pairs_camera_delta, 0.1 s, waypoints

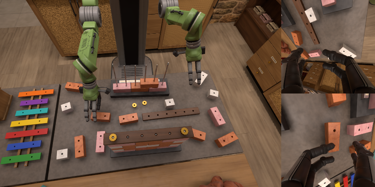R -234 75 768, -4 75 66, -4 66 -75, 49, tips 19 9 136, 18 73 147, -18 74 146, -18 8 133. L 268 -107 753, 25 70 67, 17 -71 68, 51, tips 18 -7 138, 18 -74 146, -18 -74 147, -18 -7 134. Base. Camera 782, 2 -48 -88

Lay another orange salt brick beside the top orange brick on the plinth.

R: position x=+0 y=-1 z=+0 rotation rx=+0.2 ry=+0.0 rz=+0.2 grip=+1 thumb thumb_x=+0 thumb_y=-1 thumb_z=+1 index index_x=+0 index_y=+0 index_z=+0 middle middle_x=+0 middle_y=+0 middle_z=+1 ring ring_x=+0 ring_y=+1 ring_z=+0 | L: position x=+9 y=+31 z=+53 rotation rx=+3.8 ry=+1.6 rz=-0.6 thumb thumb_x=+0 thumb_y=+0 thumb_z=+1 index index_x=+0 index_y=-1 index_z=+0 middle middle_x=+0 middle_y=-1 middle_z=+0 ring ring_x=+0 ring_y=+0 ring_z=+0 | base forward=+1 left=-1 turn_left=+0.0
